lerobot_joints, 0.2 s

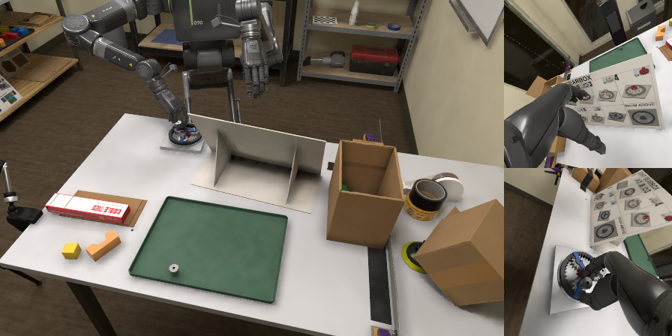R joints 81 57 -100 115 58 -41 27, 445 -164 64, -1 -1 -100, 73 68 -1, 28, tips 14 24 124, 24 67 125, 6 68 125, -10 41 59, -21 39 54. L joints 70 -1 -22 79 11 -107 23, 621 82 305, 0 0 -100, -100 0 0, 96, tips 15 12 123, 21 -106 124, 4 -106 125, -13 -107 122, -28 -104 102. Torso joints 258. Base. Camera 1615 -94 871, -72 14 -67, 17 98 2
{"right_j1.pos": 80.9, "right_j2.pos": 56.8, "right_j3.pos": -99.8, "right_j4.pos": 114.7, "right_j5.pos": 58.0, "right_j6.pos": -40.7, "right_j7.pos": 27.0, "right_grip.pos": 29, "right_thumb_x.pos": 13.9, "right_thumb_y.pos": 24.5, "right_thumb_z.pos": 123.9, "right_index_x.pos": 23.7, "right_index_y.pos": 67.4, "right_index_z.pos": 125.2, "right_middle_x.pos": 6.2, "right_middle_y.pos": 67.7, "right_middle_z.pos": 124.8, "right_ring_x.pos": -9.9, "right_ring_y.pos": 41.4, "right_ring_z.pos": 59.0, "right_little_x.pos": -21.2, "right_little_y.pos": 39.3, "right_little_z.pos": 54.0, "left_j1.pos": 70.5, "left_j2.pos": -0.7, "left_j3.pos": -22.3, "left_j4.pos": 79.1, "left_j5.pos": 10.7, "left_j6.pos": -106.7, "left_j7.pos": 23.2, "left_grip.pos": 100, "left_thumb_x.pos": 15.0, "left_thumb_y.pos": 12.0, "left_thumb_z.pos": 123.1, "left_index_x.pos": 21.1, "left_index_y.pos": -105.7, "left_index_z.pos": 124.2, "left_middle_x.pos": 4.0, "left_middle_y.pos": -106.2, "left_middle_z.pos": 125.3, "left_ring_x.pos": -12.5, "left_ring_y.pos": -106.9, "left_ring_z.pos": 121.5, "left_little_x.pos": -28.1, "left_little_y.pos": -104.4, "left_little_z.pos": 102.2, "t1.pos": 258.3, "forward.pos": 0.0, "left.pos": 0.0, "turn_left.pos": 0.0}

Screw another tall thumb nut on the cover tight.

{"right_j1.pos": 88.5, "right_j2.pos": 55.0, "right_j3.pos": -108.7, "right_j4.pos": 107.9, "right_j5.pos": 85.0, "right_j6.pos": -32.9, "right_j7.pos": -8.2, "right_grip.pos": 30, "right_thumb_x.pos": 14.6, "right_thumb_y.pos": 24.6, "right_thumb_z.pos": 124.1, "right_index_x.pos": 23.7, "right_index_y.pos": 68.1, "right_index_z.pos": 125.1, "right_middle_x.pos": 6.2, "right_middle_y.pos": 67.9, "right_middle_z.pos": 124.8, "right_ring_x.pos": -10.0, "right_ring_y.pos": 41.0, "right_ring_z.pos": 61.1, "right_little_x.pos": -20.8, "right_little_y.pos": 39.1, "right_little_z.pos": 56.2, "left_j1.pos": 70.0, "left_j2.pos": -0.7, "left_j3.pos": -22.4, "left_j4.pos": 79.2, "left_j5.pos": 10.6, "left_j6.pos": -106.4, "left_j7.pos": 23.2, "left_grip.pos": 100, "left_thumb_x.pos": 15.0, "left_thumb_y.pos": 12.0, "left_thumb_z.pos": 123.1, "left_index_x.pos": 21.1, "left_index_y.pos": -105.6, "left_index_z.pos": 124.2, "left_middle_x.pos": 4.0, "left_middle_y.pos": -106.2, "left_middle_z.pos": 125.3, "left_ring_x.pos": -12.6, "left_ring_y.pos": -106.9, "left_ring_z.pos": 121.5, "left_little_x.pos": -28.1, "left_little_y.pos": -104.4, "left_little_z.pos": 102.2, "t1.pos": 261.1, "forward.pos": 0.0, "left.pos": 0.1, "turn_left.pos": 0.0}
